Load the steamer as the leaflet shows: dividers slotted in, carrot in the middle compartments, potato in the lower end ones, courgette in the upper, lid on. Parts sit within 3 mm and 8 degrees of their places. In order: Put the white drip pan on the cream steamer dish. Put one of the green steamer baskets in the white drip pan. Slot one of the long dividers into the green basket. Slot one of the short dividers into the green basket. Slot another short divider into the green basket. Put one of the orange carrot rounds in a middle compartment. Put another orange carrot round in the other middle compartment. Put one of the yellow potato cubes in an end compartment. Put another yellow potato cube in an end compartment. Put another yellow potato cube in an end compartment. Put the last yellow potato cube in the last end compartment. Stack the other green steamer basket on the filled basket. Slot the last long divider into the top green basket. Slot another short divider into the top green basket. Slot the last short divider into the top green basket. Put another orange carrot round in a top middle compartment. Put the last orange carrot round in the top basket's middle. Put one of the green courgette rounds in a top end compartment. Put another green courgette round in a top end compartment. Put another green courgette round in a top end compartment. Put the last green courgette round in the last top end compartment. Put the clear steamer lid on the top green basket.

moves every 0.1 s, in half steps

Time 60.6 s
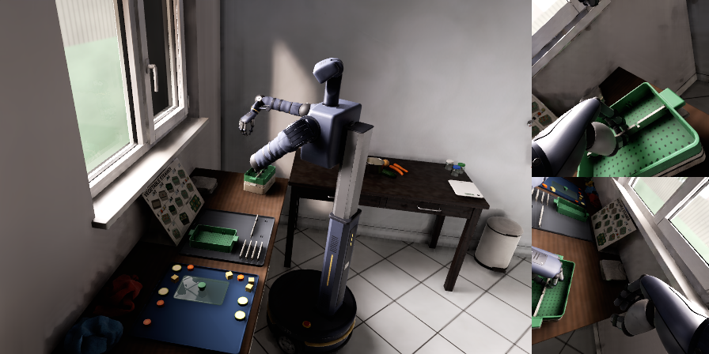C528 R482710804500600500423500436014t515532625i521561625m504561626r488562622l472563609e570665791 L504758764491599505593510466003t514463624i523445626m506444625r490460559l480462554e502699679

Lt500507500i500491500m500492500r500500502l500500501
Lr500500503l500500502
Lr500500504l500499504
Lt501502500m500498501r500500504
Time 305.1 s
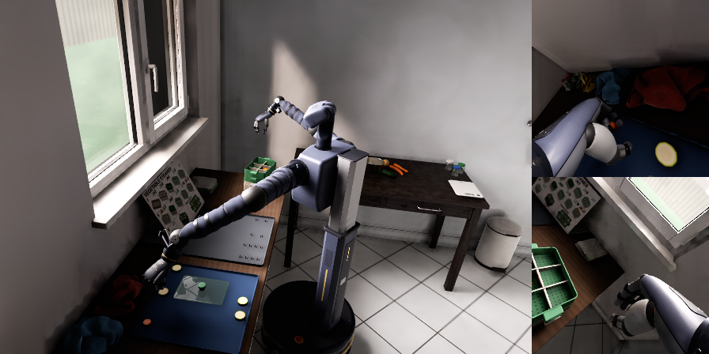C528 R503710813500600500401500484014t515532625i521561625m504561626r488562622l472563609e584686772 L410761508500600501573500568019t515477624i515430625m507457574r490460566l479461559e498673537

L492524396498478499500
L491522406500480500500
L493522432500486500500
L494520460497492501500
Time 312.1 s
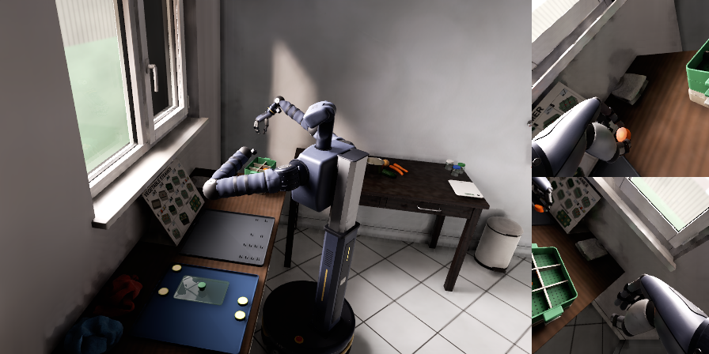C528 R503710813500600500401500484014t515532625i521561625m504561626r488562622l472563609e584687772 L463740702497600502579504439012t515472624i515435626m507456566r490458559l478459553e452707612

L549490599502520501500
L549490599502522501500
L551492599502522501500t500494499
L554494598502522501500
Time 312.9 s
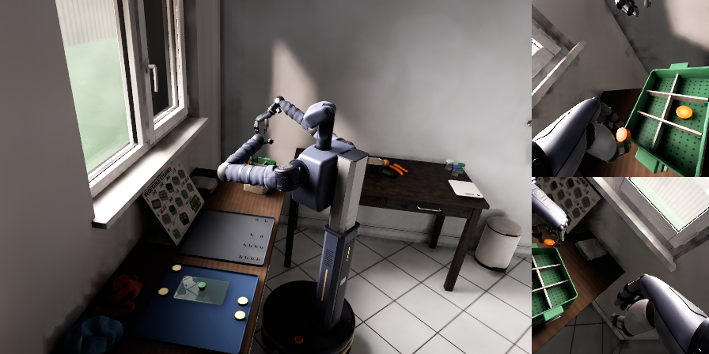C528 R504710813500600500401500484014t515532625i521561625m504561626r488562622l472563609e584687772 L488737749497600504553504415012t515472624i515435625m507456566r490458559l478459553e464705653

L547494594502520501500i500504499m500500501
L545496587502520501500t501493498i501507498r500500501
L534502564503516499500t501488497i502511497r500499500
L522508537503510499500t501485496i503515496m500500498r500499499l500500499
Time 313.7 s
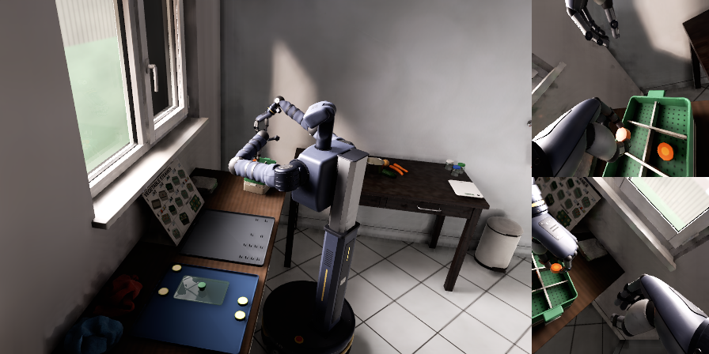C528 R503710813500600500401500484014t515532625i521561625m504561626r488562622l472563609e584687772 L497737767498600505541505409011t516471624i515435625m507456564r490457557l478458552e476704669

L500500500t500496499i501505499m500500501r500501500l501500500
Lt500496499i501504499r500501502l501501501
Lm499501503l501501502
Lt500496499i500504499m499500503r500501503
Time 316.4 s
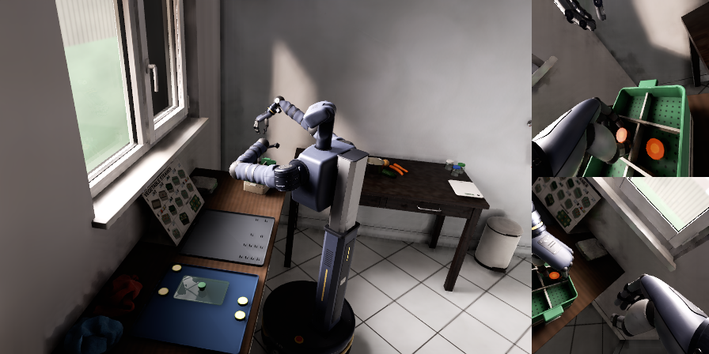C528 R504710813500600500401500484014t515532625i521561625m504561626r488562622l472563609e584687772 L498749767498600505541505409016t515474624i515432626m506456567r490459560l478460554e477709668

Li500497500m500500502r500500502l500500502
Lm500502504r500500503
Lm500501504
Lm500501504r500500502l500500502
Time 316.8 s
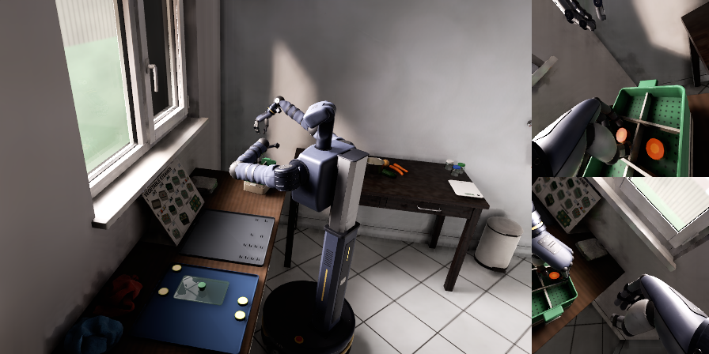C528 R503710813500600500401500484014t515532625i521561625m504561626r488562622l472563609e584687772 L498749767498600505541505409018t515476624i515429626m506457571r490459563l478460556e477709668

L500498500r500500502
L500480500m500500502r500500502
L501456498m500499502l501500502
L493446483r500501501
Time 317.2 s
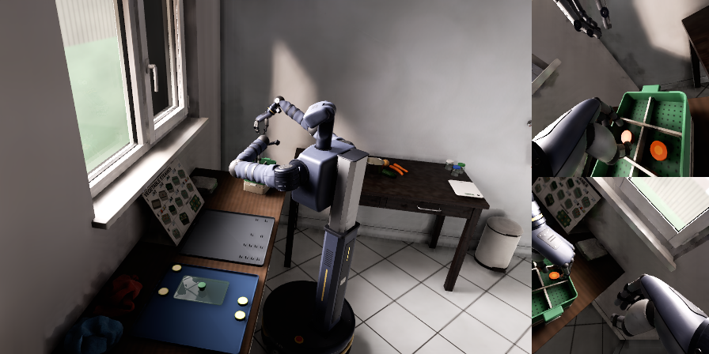C528 R503710813500600500401500484014t515532625i521561625m504561626r488562622l472563609e584687772 L498743767498600505541506409018t515476624i515429626m506457573r490459565l478460558e476707668

L480450464498498499500r500501501
L464466437r500501501l500501501
L447484417498496499500e442498428
L442494409498494499500e441500417
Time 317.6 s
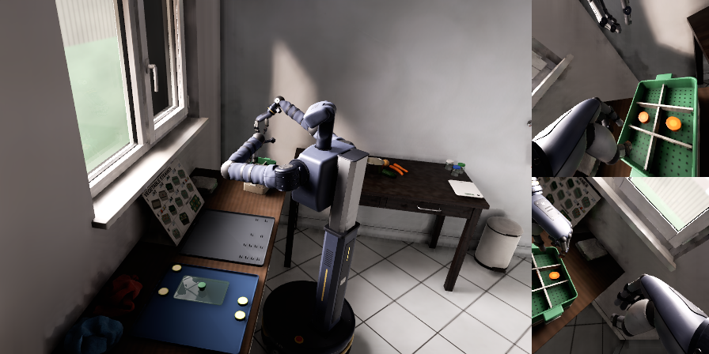C528 R503710813500600500401500484014t515532625i521561625m504561626r488562622l472563609e584687772 L489736752498600504543505410019t515476624i515429626m506456574r490460566l478461560e467705658

L444492408e448500415
L446492408498496499500e454500411
L446492408498494499500e459502406
L447496406e466502405
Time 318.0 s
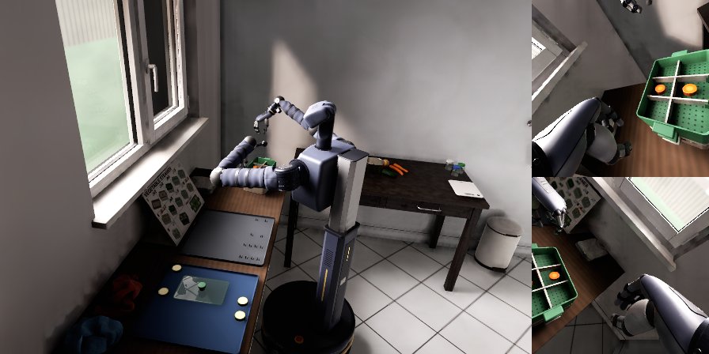C528 R504710813500600500401500484014t515532625i521561625m504561626r488562622l472563609e584686772 L477735732498600504546505412019t515476624i515429626m506456574r490460566l478461560e457705639

L447498406498496499500e471496402
L451500406498494499500
L456504405
L458510404498496499500
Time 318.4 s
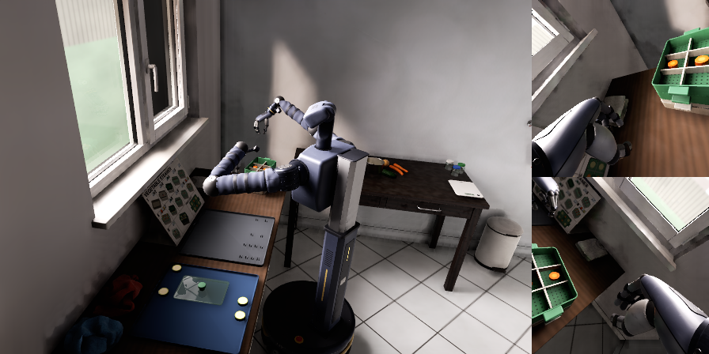C528 R503710813500600500401500484014t515532625i521561625m504561626r488562622l472563609e584686772 L466735711498600504549504413019t515476624i515429626m506456574r490460566l478461560e452705616

L461512401499496497500
L463514397499496497500
L463516397498496499500
L464518398498496499500
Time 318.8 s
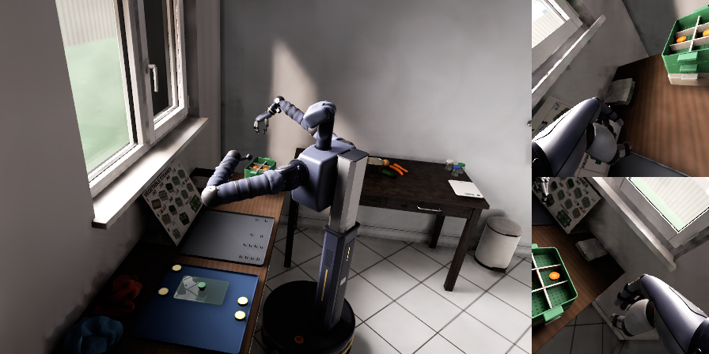C528 R503710813500600500401500484014t515532625i521561625m504561626r488562622l472563609e584686772 L458739688498600503552503415019t515476624i515429626m506456574r490460566l478461560e454703590

L466520400498496499500
L468522401498496499500
L468522401498496499500
L466522400498496499500
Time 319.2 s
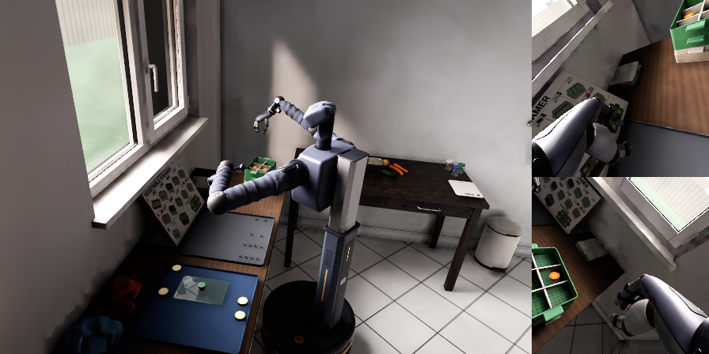C528 R503710813500600500401500484014t515532625i521561625m504561626r488562622l472563609e584686772 L452743669499600502554502416019t515476624i515429626m506456574r490460566l478461560e464696566

L464522399500496500500
L466522400500496500500
L468520401498496499500
L470520401499496497500e561452449
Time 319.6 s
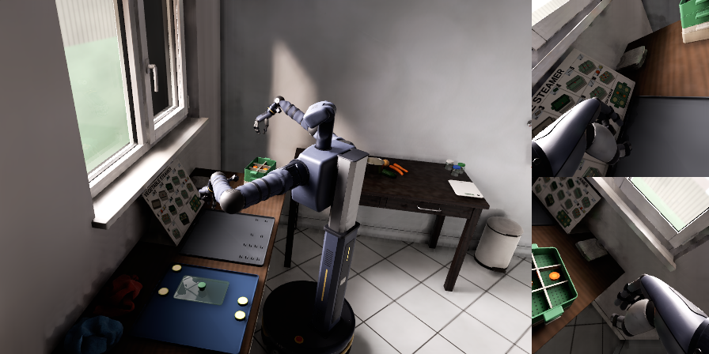C528 R503710813500600500401500484014t515532625i521561625m504561626r488562622l472563609e584686772 L444747646499600502557502418019t515476624i515429626m506456574r490460566l478461560e478683549

L468522399499496497500
L467520396500496500500
L468522394500496500500
L466520398500496500500
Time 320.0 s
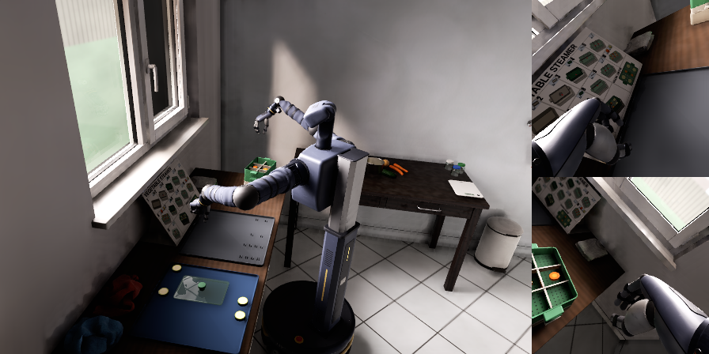C528 R504710813500600500401500484014t515532625i521561625m504561626r488562622l472563609e584686772 L437753621499600502560502420019t515476624i515429626m506456574r490460566l478461560e491673541

L468518401498496499500
L468518399498496499500e537494483
L468520399498496499500e536512480
L468520399498496499500
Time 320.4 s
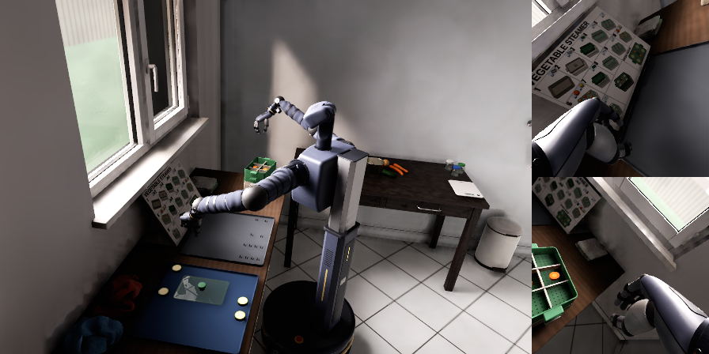C528 R504710813500600500401500484014t515532625i521561625m504561626r488562622l472563609e584687772 L430757598500600501563501422019t515476624i515429626m506456574r490460566l478461560e499672537

L469518397500496500500
L469520397500496500500
L466520400
L464520406498498499500
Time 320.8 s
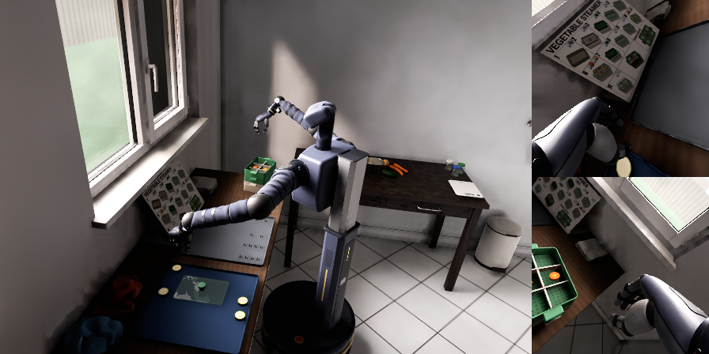C528 R504710813500600500401500484014t515532625i521561625m504561626r488562622l472563609e584687772 L423761579500600501564501424019t515476624i515429626m506456574r490460566l478461560e504678534

L468522413498496499500
L478522434
L488520460
L494514481
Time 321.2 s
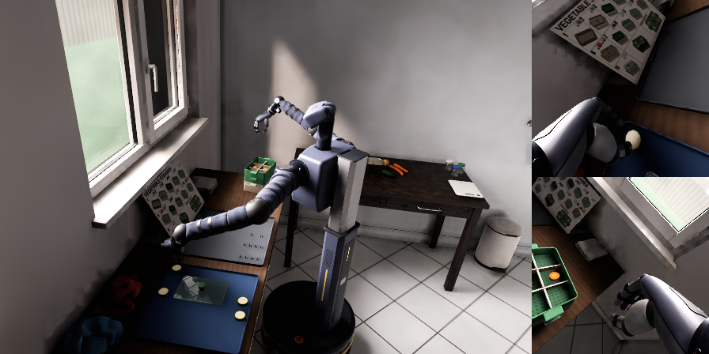C528 R503710813500600500401500484014t515532625i521561625m504561626r488562622l472563609e584687772 L418766563500600501566500425019t515476624i515429626m506456574r490460566l478461560e502684534

hold
L501502498
hold
hold
hold
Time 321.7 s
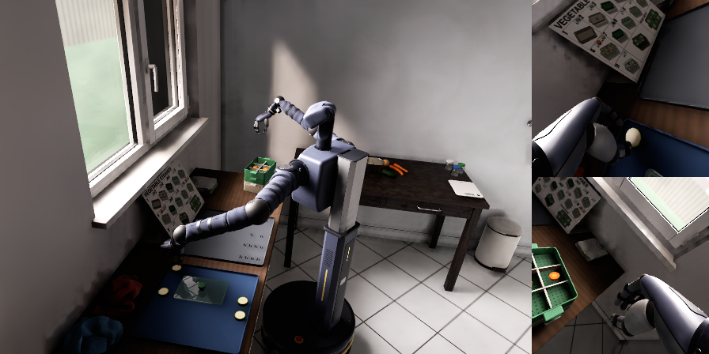C528 R503710813500600500401500484014t515532625i521561625m504561626r488562622l472563609e584687772 L418767563500600500566500425019t515476624i515429626m506456574r490460566l478461560e502684535

L502518501500498500500t500507500i500494499
L502534501t500510500i500492499
L500536500i500492500
L500530500
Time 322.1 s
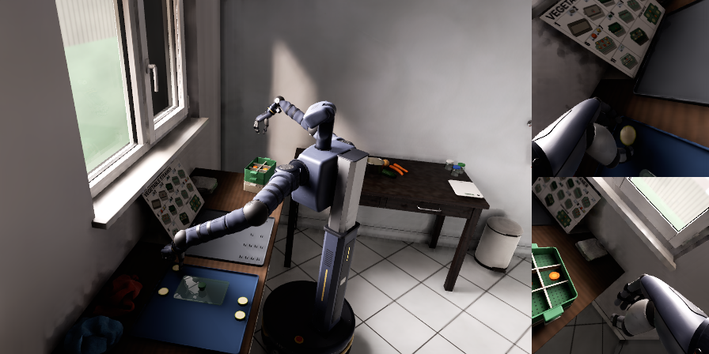C528 R503710813500600500401500484014t515532625i521561625m504561626r488562622l472563609e584687772 L418773563500600500566500425031t515485624i515421625m506456574r490460566l478461560e500686535

L502526501499500502500
L503520499
L501512498
hold
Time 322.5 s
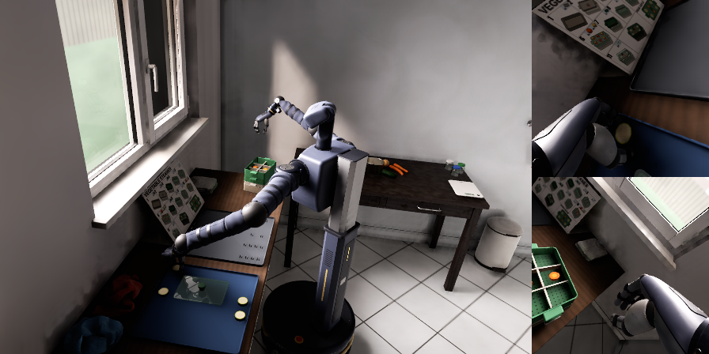C528 R504710813500600500401500484014t515532625i521561625m504561626r488562622l472563609e584687772 L418777563500600500566500425033t515486624i515420626m506456574r490460566l478461560e499688535

hold
hold
Lt500494500i500505500
hold
Lt500494500i500505500
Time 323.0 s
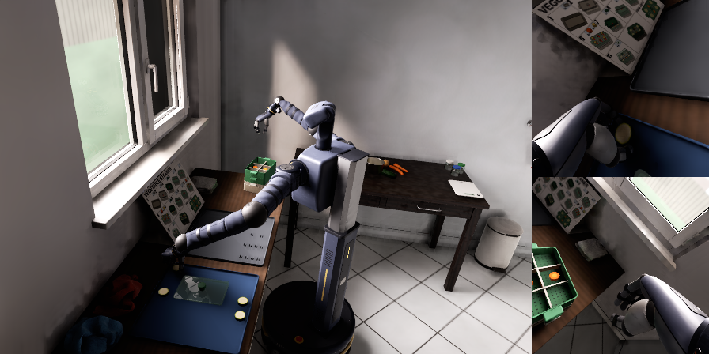C528 R503710813500600500401500484014t515532625i521561625m504561626r488562622l472563609e584687772 L418777563500600500566500425026t515481624i515424626m506456574r490460566l478461560e499688536

L499500502t500496500i500506500
Lt499500500i500502500
Lt501491499i501510498m500500499r500500499l501500499
Lt502478495i503522494m500500497r500500497l501500497
Lt503467489i504532488
